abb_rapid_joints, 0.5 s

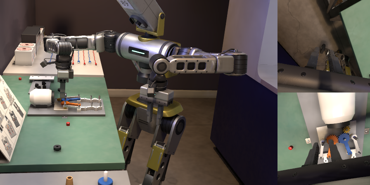R joints 81 51 -76 117 -94 99 -76, 393 -194 987, 2 -2 -100, -63 -78 0, 27. L joints 122 67 -116 110 -78 89 48, 400 320 1032, 0 0 -100, 14 -99 0, 26. Torso joints 427. Base. Camera 1380 992 1547, -75 -57 -33, -63 78 7
T_ROB_R: MoveAbsJ [80.6,50.8,-75.9,116.8,-93.6,99.1,-76.2], vmax, fine, tool0;
T_ROB_R: g_MoveTo 27.3;
T_ROB_L: MoveAbsJ [121.6,67.2,-116.5,110.0,-77.8,89.0,47.8], vmax, fine, tool0;
T_ROB_L: g_MoveTo 26.1;
Set_torso [427.2];
Set_base [0.0,0.0,0.0];

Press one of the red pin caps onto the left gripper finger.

T_ROB_R: MoveAbsJ [81.8,27.6,-78.5,94.8,-96.9,98.2,-75.1], vmax, fine, tool0;
T_ROB_L: MoveAbsJ [121.6,67.2,-116.5,110.0,-77.8,88.9,47.8], vmax, fine, tool0;
Set_base [-0.1,0.0,0.0];
